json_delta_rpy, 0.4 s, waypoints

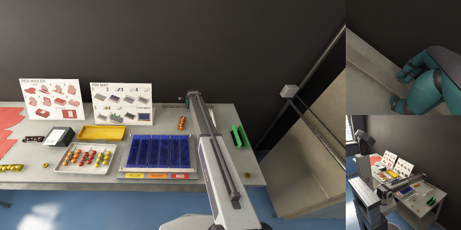R 939 72 18, 0 0 -100, 100 0 0, 34, tips 16 23 122, 24 72 123, 7 72 123, -9 32 78, -18 32 70. Base. Head 1 46. Camera 35 173 832, 70 2 -72, 3 -100 0

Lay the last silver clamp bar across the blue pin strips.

{"arm": {"position": {"x": -0.9, "y": -0.3, "z": -6.0}, "rotation": {"roll": 0.1, "pitch": 0.0, "yaw": 0.4}, "grip": 0.37, "thumb": {"thumb_x": -0.1, "thumb_y": 0.1, "thumb_z": 0.0}, "index": {"index_x": 0.0, "index_y": -0.6, "index_z": 0.0}, "middle": {"middle_x": 0.0, "middle_y": 0.4, "middle_z": -0.2}, "ring": {"ring_x": -0.1, "ring_y": -0.1, "ring_z": -0.6}, "little": {"little_x": 0.5, "little_y": 0.2, "little_z": 0.3}}, "base": {"forward": 0.1, "left": -0.5, "turn_left": 0.0}, "head": {"pan": 0.1, "tilt": 0.0}}
